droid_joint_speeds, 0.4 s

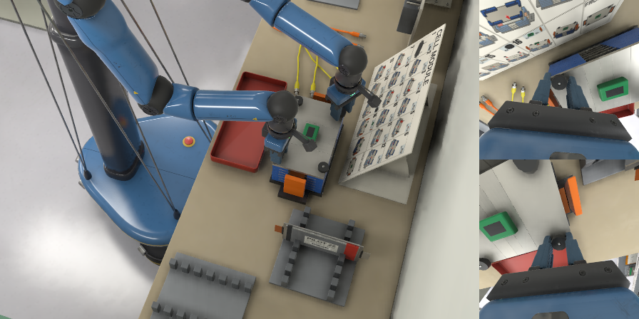R joints -6 13 92 0 -105 -165, 511 -174 122, 0 0 -100, -16 -99 0, 28. L joints -21 44 40 0 -85 165, 635 5 123, 0 0 -100, -58 -82 0, 33. Torso joints 802. Base. Camera 704 -1035 1677, -16 46 -87, 95 31 -2

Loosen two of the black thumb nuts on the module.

[0.00, 0.00, 0.00, 0.00, 0.00, -0.01, 0.55, 0.00, 0.02, -0.03, 0.00, 0.01, 0.00, 0.61, 0.000, 0.000, 0.000, 0.000]
